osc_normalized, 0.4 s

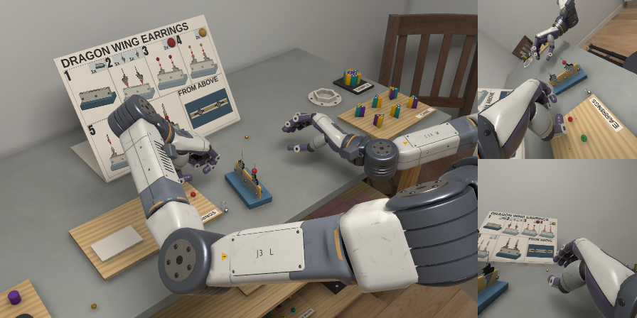R 614 34 70, 63 57 -52, 71 -18 68, 30, tips 15 25 124, 21 69 125, 4 69 125, -12 70 122, -27 72 109. L 598 289 57, 1 -8 -100, -8 99 -8, 14, tips 17 -26 106, 17 -67 108, 7 -44 74, -10 -40 66, -21 -39 59. Base. Camera -148 599 715, 70 -39 -60, -48 -88 0

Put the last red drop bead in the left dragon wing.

[0.000, 0.000, 0.000, 0.000, 0.000, 0.000, 0.38, 0.000, 0.000, 0.000, 0.000, 0.000, 0.000, 0.000, 0.000, 0.000, 0.000, 0.000, 0.000, 0.000, 0.000, 0.000, 0.027, 0.060, -0.143, 0.001, 0.006, -0.256, 0.69, 0.000, 0.000, 0.000, 0.000, 0.000, 0.000, 0.000, 0.000, 0.000, 0.000, 0.000, 0.000, 0.000, 0.000, 0.000, 0.000, 0.000, 0.000]
